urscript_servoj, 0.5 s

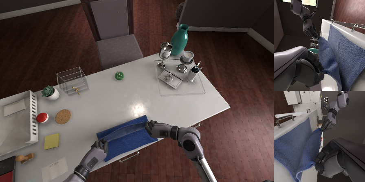R joints -32 7 136 58 -57 -109, 343 -141 851, 76 16 -63, -3 98 22, 0, tips 15 44 122, 21 58 126, 5 50 123, -12 43 56, -28 40 51. L joints -33 1 137 53 -58 -109, 339 137 852, 76 -11 -64, -5 97 -22, 0, tips 16 -43 122, 22 -59 125, 5 -56 124, -12 -43 56, -28 -40 51. Torso joints 450. Base. Head -20 62. Camera 221 -22 1544, 44 -16 -88, -34 -94 0
servoj([-0.5531, 0.1157, 2.3713, 1.0088, -1.0028, -1.8957]) # right
rq_move(255) # right
set_thumb([0.015, 0.044, 0.122]) # right
set_index([0.021, 0.058, 0.126]) # right
set_middle([0.005, 0.050, 0.123]) # right
set_ring([-0.012, 0.043, 0.056]) # right
set_little([-0.028, 0.040, 0.051]) # right
servoj([-0.5835, 0.0105, 2.3924, 0.9207, -1.0048, -1.8942]) # left
rq_move(255) # left
set_thumb([0.016, -0.043, 0.122]) # left
set_index([0.022, -0.059, 0.125]) # left
set_middle([0.005, -0.056, 0.124]) # left
set_ring([-0.012, -0.043, 0.056]) # left
set_little([-0.028, -0.040, 0.051]) # left
set_torso([0.450])
set_base([0.000, 0.000, 0.0000])
set_head([-0.3476, 1.0831])

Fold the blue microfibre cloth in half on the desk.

servoj([-0.6897, 0.1611, 2.3549, 1.1430, -0.8590, -2.0886]) # right
set_thumb([0.017, 0.056, 0.118]) # right
set_index([0.020, 0.047, 0.122]) # right
set_middle([0.005, 0.047, 0.122]) # right
set_little([-0.027, 0.040, 0.051]) # right
servoj([-0.7081, 0.0335, 2.3672, 1.0478, -0.8719, -2.0980]) # left
set_thumb([0.016, -0.052, 0.119]) # left
set_index([0.021, -0.051, 0.122]) # left
set_middle([0.005, -0.050, 0.122]) # left
set_little([-0.027, -0.040, 0.051]) # left
set_head([-0.3501, 1.0821])
